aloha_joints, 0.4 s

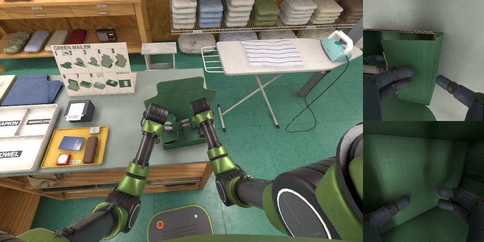R joints -5 10 89 -12 -91 -85, 554 -138 21, 13 48 -87, -6 88 48, 48, tips 0 -33 130, 12 32 131, -12 32 131. L joints -29 12 95 -23 -105 -67, 527 -11 81, 19 -36 -91, 8 93 -35, 40, tips 0 30 130, 12 -24 128, -12 -29 131. Torso joints 718. Base. Camera 97 -12 850, 52 -11 -85, -20 -98 0
[-0.499, 0.215, 1.665, -0.404, -1.836, -1.162, 0.32, 0.000, 0.030, 0.130, 0.012, -0.024, 0.128, -0.012, -0.029, 0.131, -0.083, 0.166, 1.546, -0.206, -1.591, -1.480, 0.38, 0.000, -0.033, 0.130, 0.012, 0.032, 0.131, -0.012, 0.032, 0.131, 0.718, 0.000, 0.000, 0.000]

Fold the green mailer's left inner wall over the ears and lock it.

[-0.626, 0.308, 1.424, -0.680, -1.916, -1.062, 0.35, 0.000, 0.030, 0.130, 0.012, -0.034, 0.133, -0.012, -0.029, 0.130, -0.075, 0.166, 1.521, -0.186, -1.568, -1.483, 0.49, 0.000, -0.051, 0.134, 0.012, 0.032, 0.131, -0.012, 0.032, 0.131, 0.717, 0.000, 0.000, 0.000]
